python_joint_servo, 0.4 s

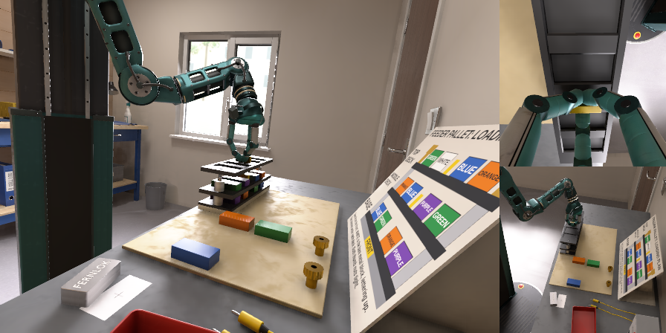R joints -69 15 100 -37 -100 -116, 279 346 133, -3 2 -100, -99 11 3, 5, tips 0 -6 151, 5 3 151, -17 10 152. Torso joints 826. Base. Camera 799 -158 235, -69 71 -17, 70 71 10
arm.servo_j([-1.200, 0.261, 1.739, -0.647, -1.743, -2.026])
arm.gripper.move(0.005)
arm.move_thumb(0.000, -0.006, 0.151)
arm.move_index(0.005, 0.003, 0.151)
arm.move_middle(-0.017, 0.010, 0.152)
torso.move(0.826)
base.move(0.000, 0.000, 0.000)

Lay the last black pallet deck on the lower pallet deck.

arm.servo_j([-1.200, 0.257, 1.725, -0.645, -1.727, -2.013])
arm.gripper.move(0.012)
arm.move_thumb(0.000, 0.012, 0.139)
arm.move_index(-0.018, -0.011, 0.132)
arm.move_middle(0.009, -0.005, 0.135)
